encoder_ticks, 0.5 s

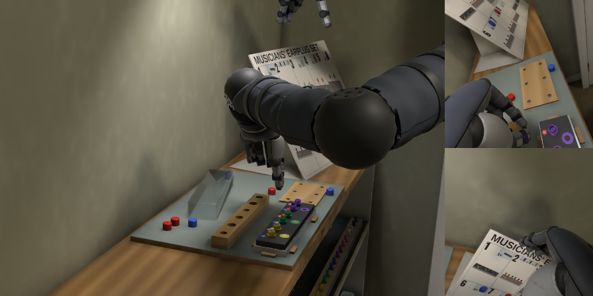R joints 106 9 -75 86 -112 99 -107, 550 46 344, 0 0 -100, 100 0 0, 96, tips 15 -12 123, 21 106 124, 4 106 125, -13 107 122, -28 104 102. L joints 17 77 -25 114 -75 59 149, 413 286 75, -14 -15 -98, -57 82 -5, 0, tips 15 -38 124, 17 -55 126, 7 -44 68, -10 -41 60, -21 -40 55. Torso joints 665. Camera -274 1198 446, 65 -71 -27, -74 -68 3
3255,2149,1190,3029,779,3175,829,96,15,-12,123,21,106,124,4,106,125,-13,107,122,-28,104,102,2244,2920,1765,3349,1194,2716,3747,0,15,-38,124,17,-55,126,7,-44,68,-10,-41,60,-21,-40,55,665

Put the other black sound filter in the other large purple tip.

3255,2149,1189,3028,778,3175,829,96,15,-12,123,21,106,124,4,106,125,-13,107,122,-28,104,102,2141,3031,1761,3449,1194,2540,3814,0,16,-43,122,17,-50,124,7,-44,68,-10,-42,60,-21,-40,55,664
